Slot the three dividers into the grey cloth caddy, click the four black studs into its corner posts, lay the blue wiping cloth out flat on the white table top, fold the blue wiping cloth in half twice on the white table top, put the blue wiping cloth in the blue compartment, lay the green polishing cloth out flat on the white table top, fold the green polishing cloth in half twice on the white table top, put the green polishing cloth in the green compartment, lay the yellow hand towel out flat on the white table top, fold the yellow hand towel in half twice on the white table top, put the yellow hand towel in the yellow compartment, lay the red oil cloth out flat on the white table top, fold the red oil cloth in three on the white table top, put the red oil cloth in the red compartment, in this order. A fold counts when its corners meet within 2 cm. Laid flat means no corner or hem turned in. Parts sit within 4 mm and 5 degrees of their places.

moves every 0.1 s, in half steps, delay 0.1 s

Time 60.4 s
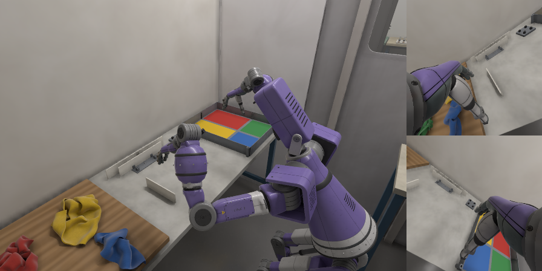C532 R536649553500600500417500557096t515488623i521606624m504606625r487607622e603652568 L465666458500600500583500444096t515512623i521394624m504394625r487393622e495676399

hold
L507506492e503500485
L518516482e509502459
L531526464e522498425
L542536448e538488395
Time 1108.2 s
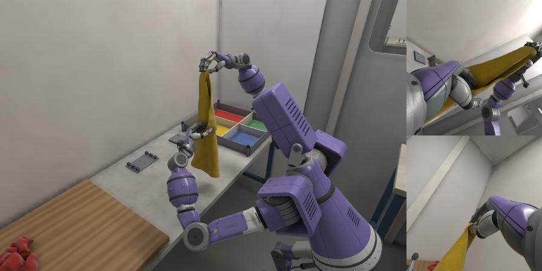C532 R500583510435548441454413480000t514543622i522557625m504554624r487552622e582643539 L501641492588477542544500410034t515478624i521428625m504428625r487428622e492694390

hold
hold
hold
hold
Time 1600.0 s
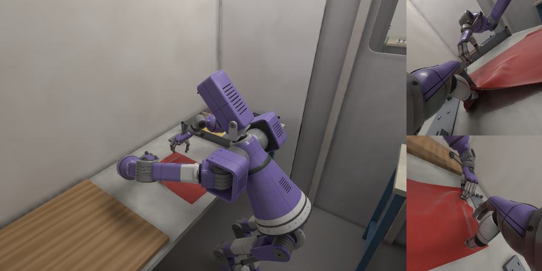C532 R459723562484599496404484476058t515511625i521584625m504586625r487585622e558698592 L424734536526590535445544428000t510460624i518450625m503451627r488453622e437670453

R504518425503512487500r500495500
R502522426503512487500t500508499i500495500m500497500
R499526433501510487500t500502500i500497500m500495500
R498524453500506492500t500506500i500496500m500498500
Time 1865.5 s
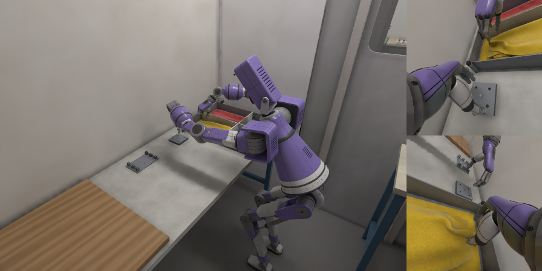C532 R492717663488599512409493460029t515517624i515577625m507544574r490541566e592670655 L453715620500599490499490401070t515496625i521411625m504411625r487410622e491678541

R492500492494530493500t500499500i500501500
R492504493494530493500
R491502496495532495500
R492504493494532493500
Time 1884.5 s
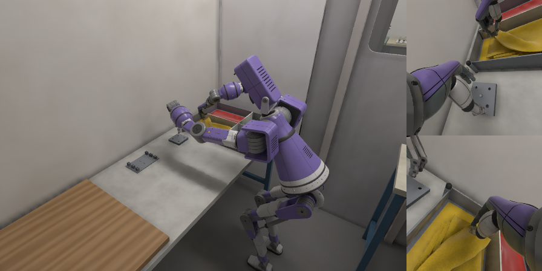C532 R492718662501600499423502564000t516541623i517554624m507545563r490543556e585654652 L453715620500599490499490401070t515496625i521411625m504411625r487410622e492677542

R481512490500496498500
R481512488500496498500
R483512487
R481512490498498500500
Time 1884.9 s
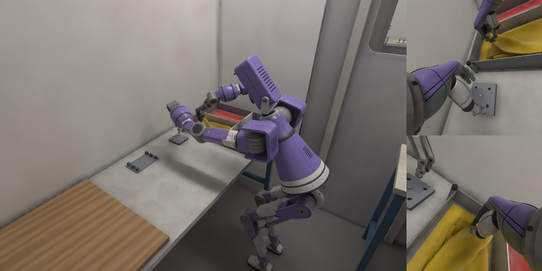C532 R488721660503600498421503562000t516541623i517554624m507545563r490543556e580656650 L453715620500599490499490401070t515496625i521411625m504411625r487410622e492677542

R479512490498496500500
R479514488500496498500e477504487
R480516486500496498500
R484512491
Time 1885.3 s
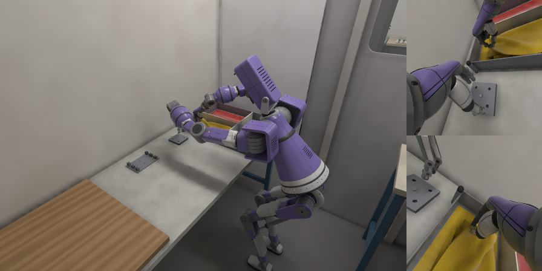C532 R484724657504600497420505560000t516541623i517554624m507545563r490543556e576658648 L453715620500599490499490401070t515496625i521411625m504411625r487410622e491677542

R490508494500498500500
R495504497
hold
hold
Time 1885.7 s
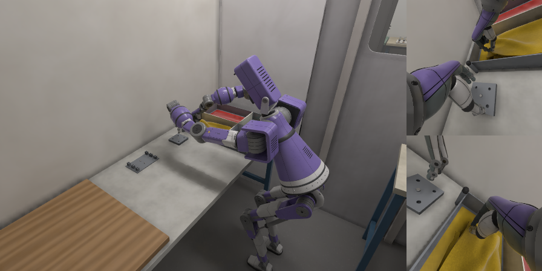C532 R482726656504600497419505559000t516541623i517554624m507545563r490543556e573660646 L453715620500599490499490401070t515496625i521411625m504411625r487410622e491677542

hold
R500502498
R497506497498498498500
R493512495497496497500
R491514496497496495500
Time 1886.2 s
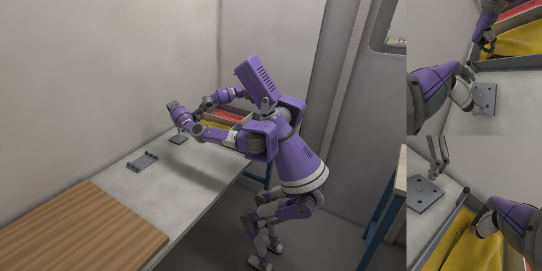C532 R481727655505600496419506558000t516541623i517554624m507545563r490543556e573660646 L453715620500599490499490401070t515496625i521411625m504411625r487410622e491677542

R491514496497496495500
R491514496497496495500
R493512497497496497500
R496508499498498498500
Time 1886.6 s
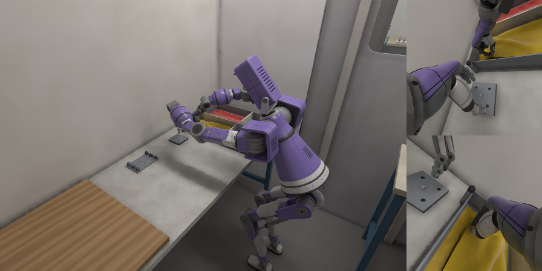C532 R479730654509599494417511555000t516541623i517554624m507545563r490543556e569663644 L453715620500599490499490401070t515496625i521411625m504411625r487410622e491677542

R498506498
hold
hold
R500500502
Rt500509497i501492497
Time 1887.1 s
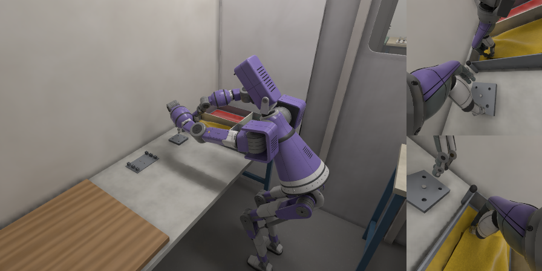C532 R479731654510599493417512554000t516541623i517554624m507545563r490543556e568664643 L453715620500599490499490401070t515496625i521411625m504411625r487410622e491677542

R498500502t500507498i501494498
R497500503t500506498
R495502503t500502499i500497499m500500502r500500502
R495502503t500497500i500502500m500499507r500499505
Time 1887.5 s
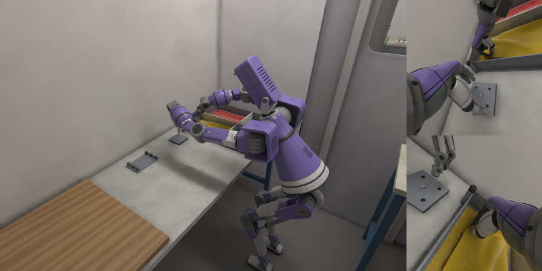C532 R479731655510599493417512554000t516541623i516555624m507545563r490543556e568664643 L453715620500599490499490401070t515496625i521411625m504411625r487410622e491677542

R493502504t500489501i499509501m500499506r500499505
R493500504t500493501i499506501m499499508r500497507
R493498504t500489501i499510501r500499505
R495498503t499492500r500499504
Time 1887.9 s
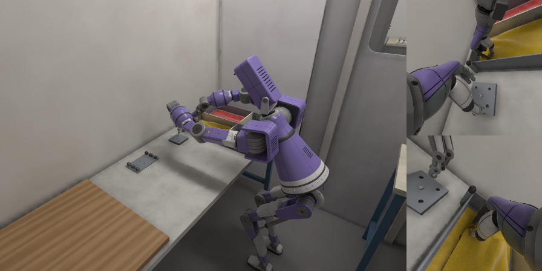C532 R477732655510599493417512554005t515533624i516561625m507544570r490541562e567665642 L453715620500599490499490401070t515496625i521411625m504411625r487410622e491677542

R496500501t500494500m500500502
R498500500
hold
hold
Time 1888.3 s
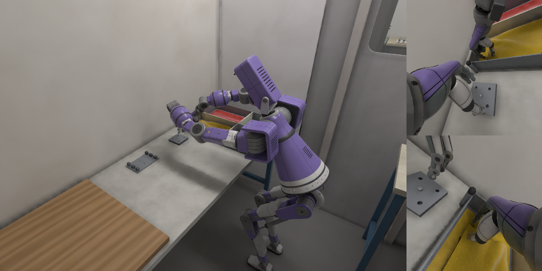C532 R476731656510599493417512554015t515525624i515568625m506543574r490540566e566666641 L453715620500599490499490401070t515496625i521411625m504411625r487410622e491677542

hold
R500496500t500499500i500502500
R498490500t500497500i500503500
R498484502i500504500
R499480504
R501478504t500496500i500504500
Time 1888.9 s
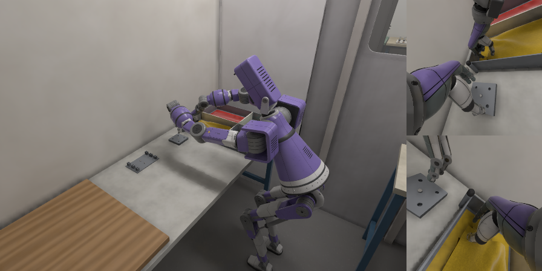C532 R476730656510599493417512554018t515523624i515570625m506543574r490540566e566665641 L453715620500599490499490401070t515496625i521411625m504411625r487410622e491677542

R501478506t500497500
R509478512t500496500
R519478520i499502500e517480513
R524478523
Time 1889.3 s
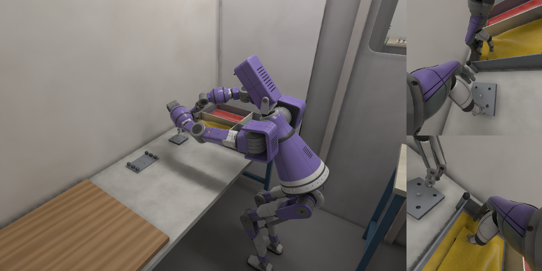C532 R477725658510599493417512555024t515520624i515574625m506543574r490540566e567663642 L453715620500599490499490401070t515496625i521411625m504411625r487410622e491677542

R528478524t500498500i500502500
R528476526502500502500
R528478526
R523482521
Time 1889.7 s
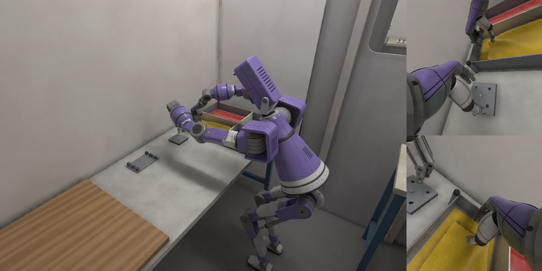C532 R483720663509599494417511555027t515518624i515576625m506543574r490540566e573659646 L453715620500599490499490401070t515496625i521411625m504411625r487410622e491678541

R515488513
R508494507
hold
hold
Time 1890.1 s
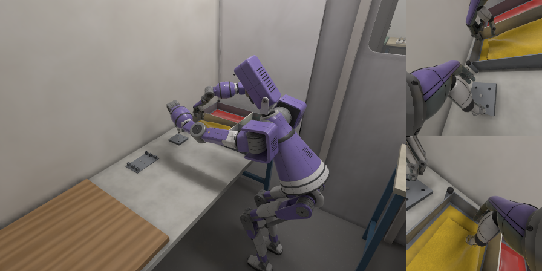C532 R486717667509599494417510555028t515517624i515576625m506543574r490540566e577657648 L453715620500599490499490401070t515496625i521411625m504411625r487410622e491678541

hold
R496506493500498500500t501498500i500502500
R491510486i500503500
R485514477498498498500t500495500i500505500
